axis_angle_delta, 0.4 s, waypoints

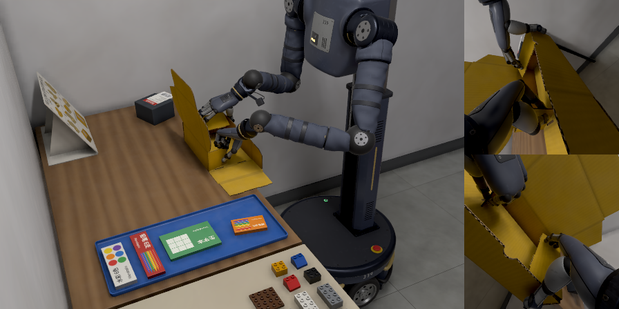R 488 -114 857, 27 -24 -93, 96 14 25, 96, tips 15 -22 118, 21 116 118, 3 119 118, -13 117 116, -28 112 97. L 536 61 829, 51 -2 -86, -11 99 -9, 0, tips 13 -31 122, 18 -43 123, 6 -46 60, -11 -43 56, -22 -42 51. Base. Camera 1060 1442 1733, -32 -79 -52, -91 40 -5

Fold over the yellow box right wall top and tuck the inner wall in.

right position: -0.7 -1.0 -0.7; rotation: -0.29 0.26 0.92 9.5; thumb: 0.1 0.1 0.1; index: 0.0 0.0 0.1; middle: 0.2 -0.6 0.3; ring: 0.0 0.1 0.0; little: -0.1 0.2 -0.2
left position: 0.0 0.1 -1.8; rotation: 0.44 0.80 -0.41 1.6; thumb: 0.5 -3.1 -1.3; index: 0.7 3.0 -2.3; middle: 0.0 0.1 0.3; ring: 0.1 0.1 0.0; little: 0.0 0.0 0.0
